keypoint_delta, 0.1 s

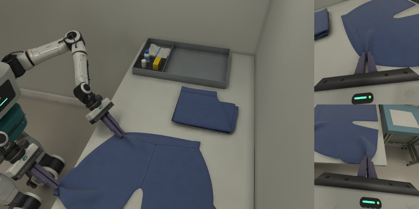R -379 943 553, 64 73 -23, -33 0 -94, 4. L -166 989 845, 62 70 -36, -50 0 -87, 9. Base. Camera 1009, 0 69 73, 100 -1 0

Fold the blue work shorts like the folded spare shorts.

R501500500500501504497501495 L498506498501503506496503498 B500500500
